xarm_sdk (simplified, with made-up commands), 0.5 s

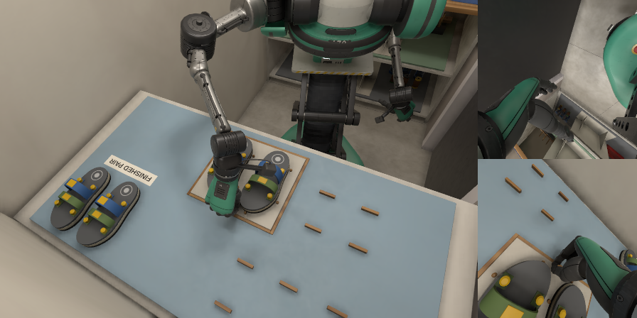R 646 -245 883, -25 7 -97, 93 -26 -26, 0, tips 15 41 124, 17 51 125, 6 45 63, -10 43 56, -22 42 51. L 12 275 653, -77 -19 -61, -25 -78 57, 96, tips 15 12 123, 21 -106 124, 4 -106 125, -13 -107 122, -28 -104 102. Base. Camera 969 -100 1596, -55 -19 -81, -18 98 -10
right.set_servo_cartesian([645.9, -245.0, 882.7, -164.9, 0.0, 74.4])
right.set_gripper_position(0)
right.move_thumb(14.6, 41.1, 124.1)
right.move_index(17.3, 50.6, 125.4)
right.move_middle(6.4, 45.0, 62.8)
right.move_ring(-10.2, 43.1, 56.0)
right.move_little(-21.9, 41.8, 50.7)
left.set_servo_cartesian([11.6, 275.1, 652.8, 137.2, 33.6, -45.1])
left.set_gripper_position(850)
left.move_thumb(15.1, 12.0, 123.1)
left.move_index(21.1, -105.7, 124.2)
left.move_middle(4.0, -106.2, 125.3)
left.move_ring(-12.5, -106.9, 121.5)
left.move_little(-28.1, -104.4, 102.2)
base.move(0.0, 0.0, 0.0)

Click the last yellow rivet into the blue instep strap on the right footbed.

right.set_servo_cartesian([644.2, -242.0, 884.0, -164.9, 0.0, 74.4])
right.move_thumb(16.2, 51.3, 120.8)
right.move_index(19.0, 38.4, 120.6)
right.move_middle(6.4, 44.7, 62.9)
right.move_ring(-10.8, 42.7, 55.6)
right.move_little(-21.3, 41.4, 51.1)
left.set_servo_cartesian([11.5, 275.1, 652.6, 137.2, 33.6, -45.1])
base.move(-0.1, 0.1, 0.0)
